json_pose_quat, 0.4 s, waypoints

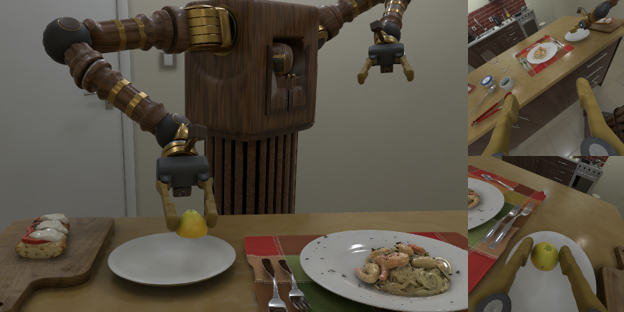R 373 -590 79, 71 -49 -50, -56 -83 1, 45. L 383 69 275, 37 -79 -49, -92 -37 -9, 100. Camera 909 -1105 339, -64 74 -21, 75 66 0
{"right": {"position": [0.373, -0.590, 0.079], "rotation": [0.149, 0.829, -0.253, 0.475], "gripper": 0.045}, "left": {"position": [0.383, 0.069, 0.275], "rotation": [0.251, 0.702, -0.501, 0.440], "gripper": 0.100}}

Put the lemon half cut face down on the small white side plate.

{"right": {"position": [0.351, -0.613, 0.061], "rotation": [0.157, 0.823, -0.263, 0.478], "gripper": 0.040}, "left": {"position": [0.383, 0.070, 0.275], "rotation": [0.250, 0.702, -0.500, 0.441]}}
